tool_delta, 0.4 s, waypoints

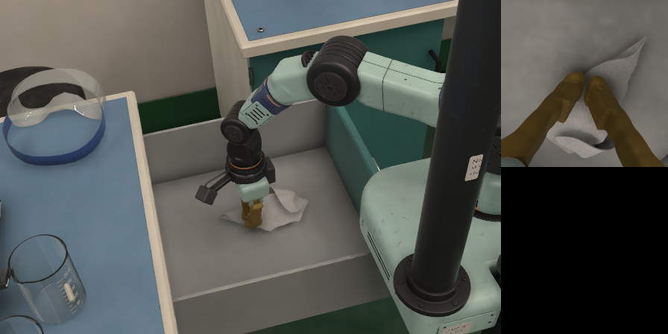R -62 870 742, 0 100 0, -34 0 94, 3. Camera 889, -5 71 70, 100 7 0

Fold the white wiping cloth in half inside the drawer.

R500500504500500500504
